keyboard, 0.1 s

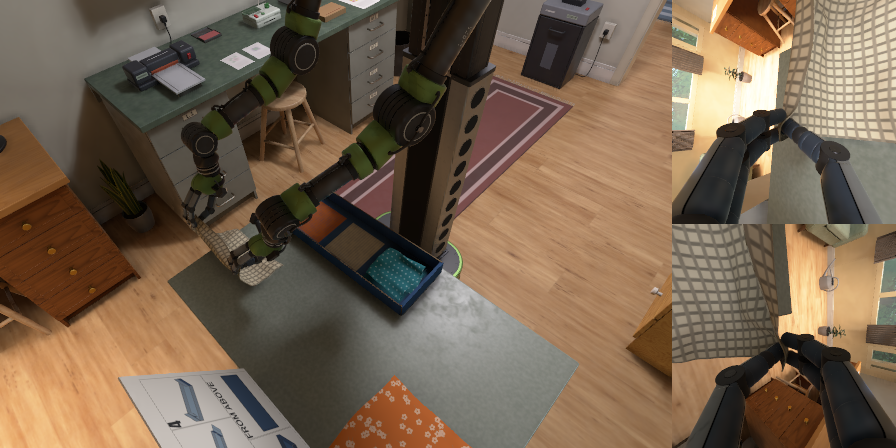R -453 836 732, -42 69 -59, -50 -72 -48, 0, tips 0 -5 146, 12 5 147, -12 6 148. L -306 836 574, -77 62 -11, 51 72 48, 0, tips 0 5 147, 12 -6 147, -12 -5 148. Base. Camera 950, -5 77 64, 100 7 0

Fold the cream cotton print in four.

R> d3 f1 w4 l1 L> d4 f2 w5
